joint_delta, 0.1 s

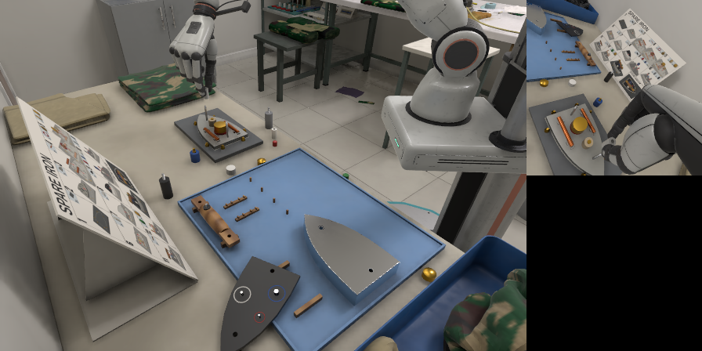R joints 15 43 68 15 85 -124, 728 -35 138, -1 1 -100, 33 94 0, 1, tips 21 50 177, 23 81 178, 10 64 89, -14 61 80, -31 59 72. Torso joints 466. Base. Camera 475 902 551, 7 -79 -61, -100 -8 -2

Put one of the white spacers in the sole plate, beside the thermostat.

R504519495511477498499t501508498i501492497m500500500r500500500l501499500
